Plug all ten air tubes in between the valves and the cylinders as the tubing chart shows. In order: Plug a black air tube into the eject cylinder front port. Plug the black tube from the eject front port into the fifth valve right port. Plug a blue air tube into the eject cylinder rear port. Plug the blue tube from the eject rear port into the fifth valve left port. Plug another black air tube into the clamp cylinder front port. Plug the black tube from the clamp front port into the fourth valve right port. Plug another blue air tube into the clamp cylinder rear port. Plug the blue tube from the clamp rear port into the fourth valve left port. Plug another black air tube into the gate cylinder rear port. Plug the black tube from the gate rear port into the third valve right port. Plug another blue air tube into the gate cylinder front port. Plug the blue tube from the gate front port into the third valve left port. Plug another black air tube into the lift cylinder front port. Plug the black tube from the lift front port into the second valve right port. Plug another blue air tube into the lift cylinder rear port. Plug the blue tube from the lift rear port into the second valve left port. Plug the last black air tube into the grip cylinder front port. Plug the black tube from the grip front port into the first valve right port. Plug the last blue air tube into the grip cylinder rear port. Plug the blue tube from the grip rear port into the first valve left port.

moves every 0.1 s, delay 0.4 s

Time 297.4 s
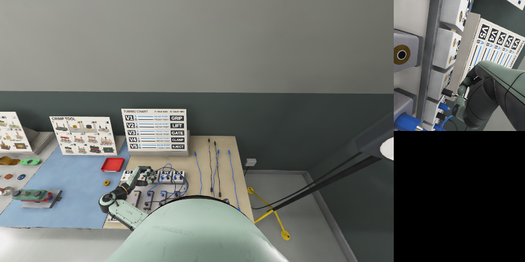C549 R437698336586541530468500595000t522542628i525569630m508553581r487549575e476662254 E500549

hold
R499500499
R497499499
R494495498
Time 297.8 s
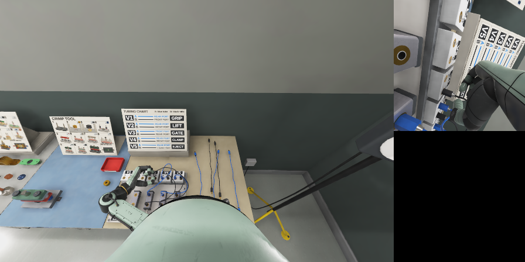C549 R437698336586541530468500595010t522536629i524577630m508553589r487548580e476662254 E500549

R490491496
R486485495
R485479495501501501500
R488475496501501503500
R492474497501501507500
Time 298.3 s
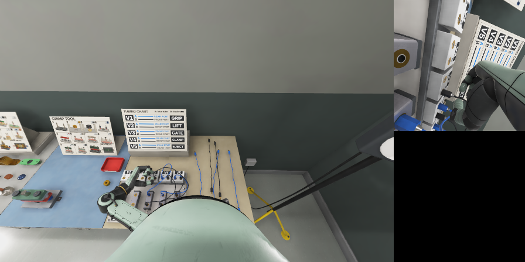C549 R435697335586541530468500595010t522536629i523577630m508553589r487548580e475662255 E500549

R497475498503501511500
R501479501504501514500
R505484504503503515500
R510489507503505515500
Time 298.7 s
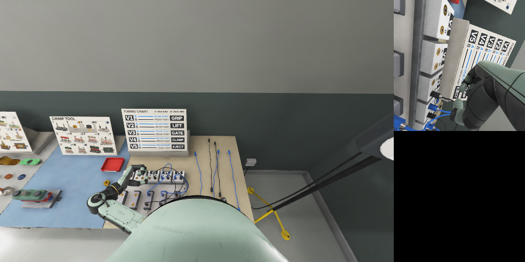C549 R429689333586542529468498595010t522536629i523577630m508553589r487548580e471661255 E500549

R515493512503506514500
R520496516503508514500
R523497518503509514500
R523498518503510514500
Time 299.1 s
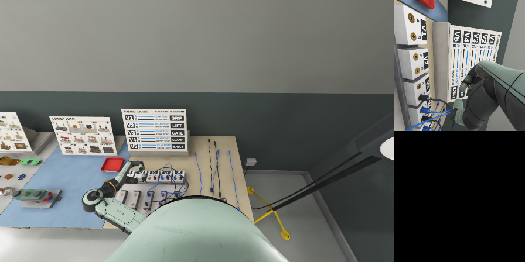C549 R429680334576558530472488595010t522536629i523577630m508553589r487548580e474661255 E500549

R523499518503510513500
R524499518503510513500
R524499518503511513500
R524499519504511513500
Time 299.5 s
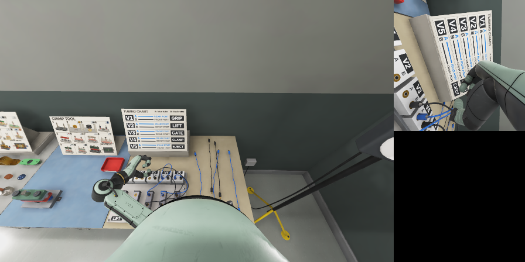C549 R437678340564573524487479597010t522536629i523577630m508553589r487548580e479663255 E500549

R525500519504511512500
R525499519504511512500
R525499519504512512500
R525499519504512512500
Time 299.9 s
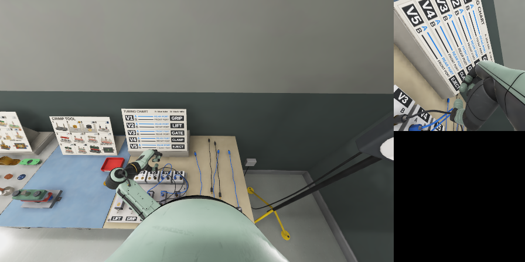C549 R447678348551584518508475596010t522536629i523577630m508553589r487548580e483663257 E500549

R525499519504511511500
R526499519505512511500
R526500519505512511500
R525500520505512511500
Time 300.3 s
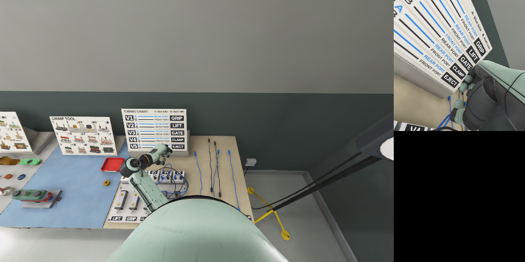C549 R457678356537592515530473591010t522536629i523577630m508553589r487548580e486663259 E500549

R525499520505512511500
R525499520505512511500
R525499520505512511500
R526499519505512511500
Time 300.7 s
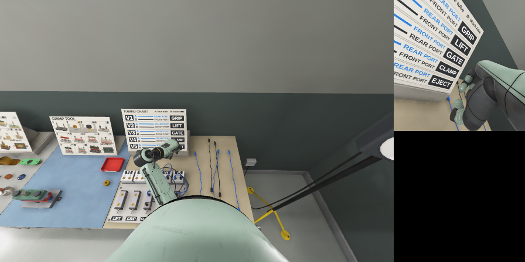C549 R468678365522596516551475582010t522536629i523577630m508553589r487548580e488663262 E500549

R526498519505512511500
R526498520505513510500
R527499521505513510500
R527500521505512511500
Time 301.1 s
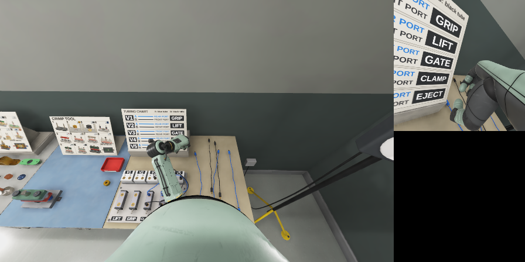C549 R479678374508598520569480569010t522536629i523577630m508553589r487548580e490662267 E500549

R526499519505512510500
R523499517504511509500
R517499514503508507500
R511499509503505504500
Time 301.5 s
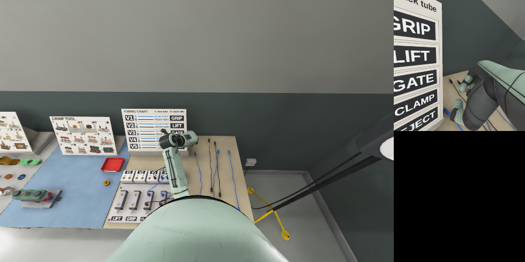C549 R490678383496596526584489553010t522536629i523577630m508553589r487548580e492661273 E500549

R505499505
R502500501500501500500
R501500500500501500500
hold
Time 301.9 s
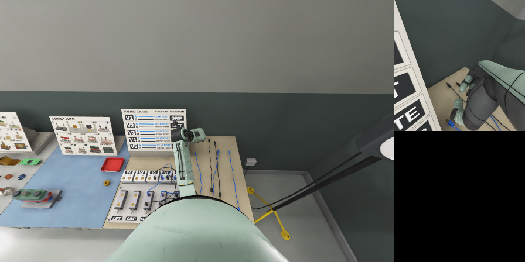C549 R500678391487593533592499539010t522536629i523577630m508553589r487548580e494659278 E500549

hold
B496500500
B485500500
B473500500
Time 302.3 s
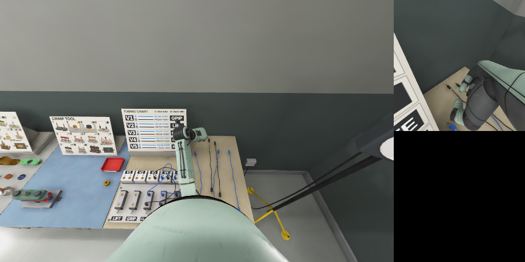C549 R501677393486593535593500536010t522536629i523577630m508553589r487548580e495659279 E500549

B467500499
B469500499
B481500499
hold
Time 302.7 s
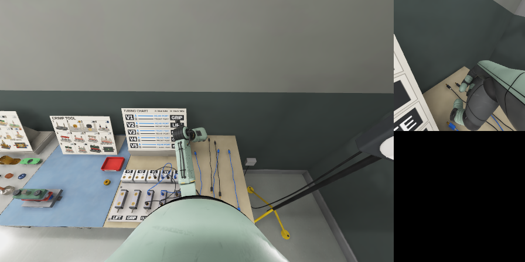C549 R501678392486593534593500536010t522536629i523577630m508553589r487548580e495659278 E500549

hold
hold
R500499498
hold
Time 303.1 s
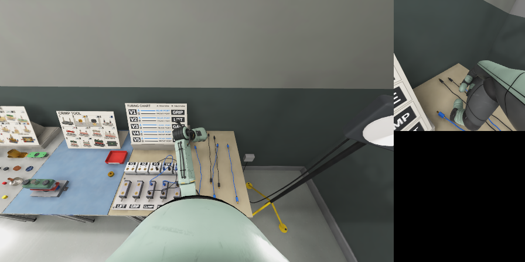C548 R501677394486592536593500536010t522536629i523577630m508553589r487548580e495659282 E500549

hold
hold
hold
hold
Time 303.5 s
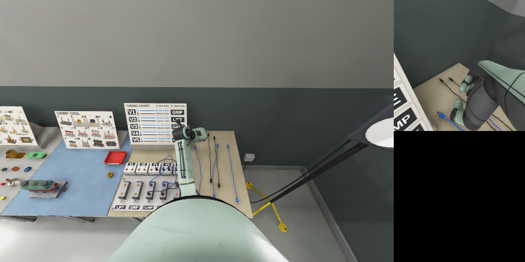C549 R501678392486593535593500536010t522536629i523577630m508553589r487548580e495659279 E500549

hold
R500504499
R500512500
R499522500
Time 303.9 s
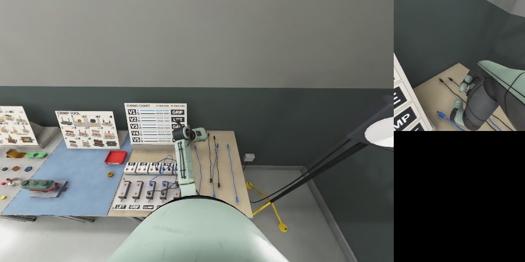C549 R501678392486593535593500536010t522536629i523577630m508553589r487548580e495659278 E500549

R499531500
R499538500
R499541500
R499541500
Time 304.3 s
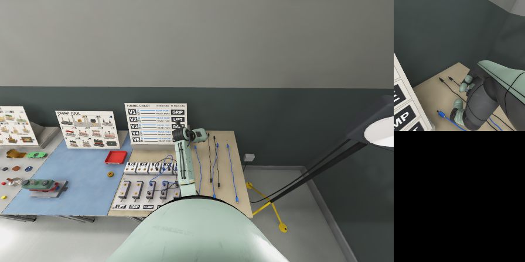C549 R501680392486593535593500536010t522536629i523577630m508553589r487548580e495659278 E500549

R499539500
R499534500
R500528499
R500519499
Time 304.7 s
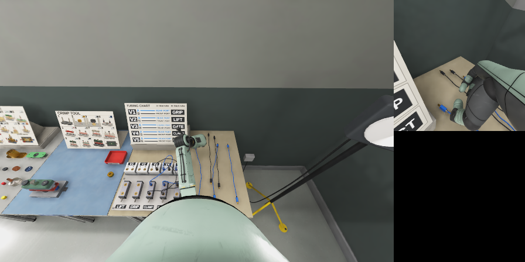C549 R501696393487593535593500536010t522536629i523577630m508553589r487548580e495661275 E500549

R500511500
R500504500
R500501500500499500500
hold
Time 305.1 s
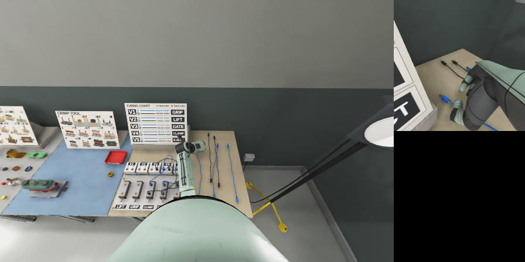C549 R500711393486593535593500536010t522536629i523577630m508553589r487548580e496661273 E500549

hold
R500505501
R499511503
R498515505
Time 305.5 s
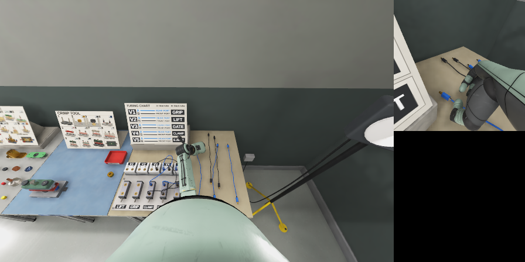C549 R500714393486593535593500537010t522536629i523577630m508553589r487548580e496661273 E500549

R498517504
R499515502
R500511500
R500507500
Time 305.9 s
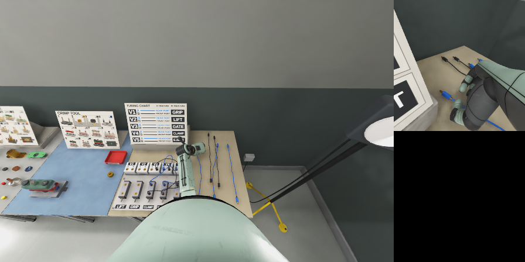C549 R500717393486593535593500537010t522536629i523577630m508553589r487548580e496661274 E500549

R500505500
hold
hold
Rt500501499i500498499
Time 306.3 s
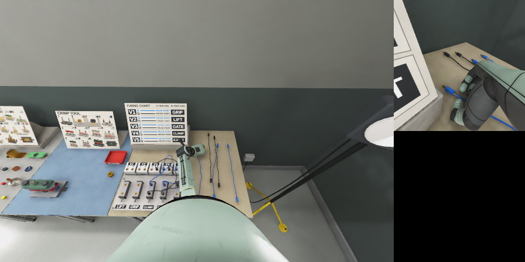C549 R500723394486593535593500537010t522536629i523577630m508553589r487548580e495660275 E500549

Rt500507498i501492497m500500497r500500497
Rt501514494i502486493m500500496r500500496
Rt502521491i504481490
Rt502518492i503485492m500500496r500500497
Rt502512495i502489496m500500496r500500497
